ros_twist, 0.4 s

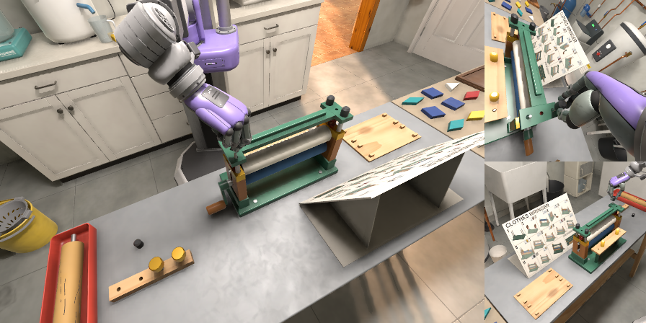R 669 208 270, 1 0 -100, 37 93 0, 9, tips 14 35 122, 24 61 123, 6 56 122, -8 28 65, -17 31 56. Base. Camera 991 240 586, -65 -4 -76, 2 100 -7

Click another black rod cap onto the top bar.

twist: {linear: {x: -0.001, y: 0.001, z: -0.011}, angular: {x: 0.00, y: 0.00, z: 0.00}}
gripper: {position: 0.000}
thumb: {thumb_x: 0.003, thumb_y: -0.002, thumb_z: 0.000}
index: {index_x: 0.000, index_y: 0.000, index_z: 0.000}
middle: {middle_x: -0.001, middle_y: 0.004, middle_z: 0.002}
ring: {ring_x: 0.000, ring_y: 0.000, ring_z: 0.000}
little: {little_x: 0.000, little_y: 0.000, little_z: 0.000}
cmd_vel: {linear: {x: 0.000, y: 0.000}, angular: {z: 0.000}}
